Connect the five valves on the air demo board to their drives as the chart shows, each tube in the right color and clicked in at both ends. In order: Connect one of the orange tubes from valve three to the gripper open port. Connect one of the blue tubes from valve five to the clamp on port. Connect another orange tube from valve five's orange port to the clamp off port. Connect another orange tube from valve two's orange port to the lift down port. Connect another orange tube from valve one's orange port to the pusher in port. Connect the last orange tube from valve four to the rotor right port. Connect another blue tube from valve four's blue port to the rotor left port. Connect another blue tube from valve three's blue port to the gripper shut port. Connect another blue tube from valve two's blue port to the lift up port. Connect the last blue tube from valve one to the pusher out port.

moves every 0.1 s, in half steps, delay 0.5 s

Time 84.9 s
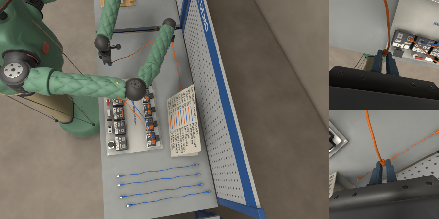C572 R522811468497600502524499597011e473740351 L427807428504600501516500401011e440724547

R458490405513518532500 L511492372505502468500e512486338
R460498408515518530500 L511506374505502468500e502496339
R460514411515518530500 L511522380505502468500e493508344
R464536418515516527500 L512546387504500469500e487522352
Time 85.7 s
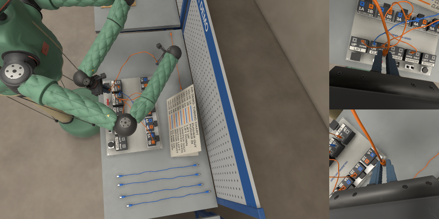C572 R504803426455585527550499587011e458751303 L432800370552585508515501401011e455712467

R462582489503504506500e478550488 L533584500e505620517
R461556493e478544488 L535562508500500497500e507610537
R458544493501502501500e478538488 L536544510e506572533
R465522495e489514491 L531526507
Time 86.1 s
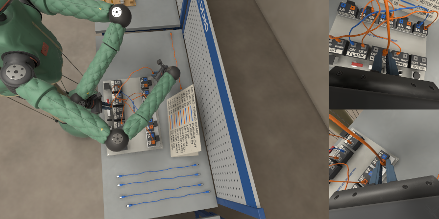C572 R499814413446575538557499582011e451759293 L434813352566575510515501401011e452718446

R473512495e494512497 L520514503
R484502498 L508506503
R493500501
hold
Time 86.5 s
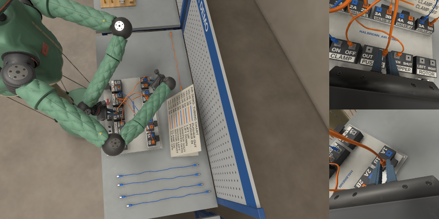C572 R492831410444571542560500580011e446768289 L440830350569571510514500401011e452737446

hold
hold
L499496501
R497496503 L497496503
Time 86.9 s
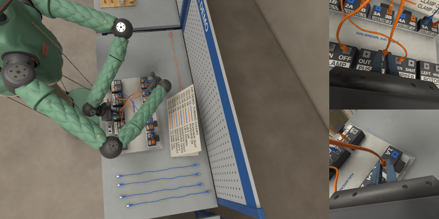C572 R487835409444571543560499580011e443769287 L445834350570571510514500401011e452741448

R497496506 L497496506
hold
R497496506
hold
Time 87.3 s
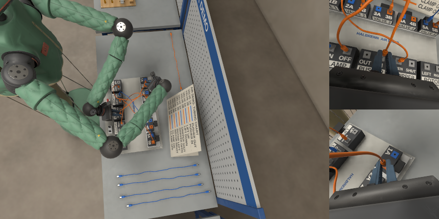C572 R487835409444571543560500580011e443769287 L445835351570571510514500401011e452741449

hold
hold
hold
R499498501
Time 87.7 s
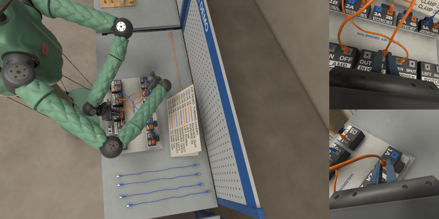C572 R487835410444571543560500580011e444769287 L445834351570571510514500401011e452741449

R499506501497500497500 L497506500500500494500
R496516501496500496500 L497518500500500492500
R496524501496500496500 L497530500502500493500
R497528500 L499532501
R499524501 L496526501
R499518501 L496516501
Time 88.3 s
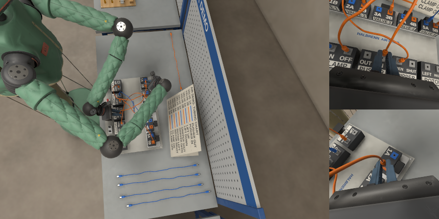C572 R487835410444571543560500580011e444769287 L445834351570571510514500401011e452741449

R499514501 L499512501
R499514501 L499512501
R499512501 L499512501
R499514501
